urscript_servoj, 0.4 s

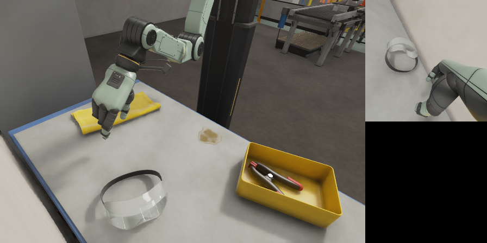R joints -14 23 95 -6 -79 -15, 705 140 133, 10 -23 -97, 91 40 -1, 47, tips 19 11 148, 20 103 150, 7 53 89, -13 48 79. Torso joints 730. Camera 921 573 525, -60 -49 -64, -67 74 5
servoj([-0.2493, 0.4016, 1.6557, -0.1021, -1.3824, -0.2700])
rq_move(150)
set_thumb([0.019, 0.011, 0.148])
set_index([0.020, 0.103, 0.150])
set_middle([0.007, 0.053, 0.089])
set_ring([-0.013, 0.048, 0.079])
set_torso([0.730])

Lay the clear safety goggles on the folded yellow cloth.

servoj([-0.3613, 0.5337, 1.3876, 0.0139, -1.1659, -0.6034])
rq_move(145)
set_thumb([0.020, 0.009, 0.148])
set_middle([0.007, 0.053, 0.090])
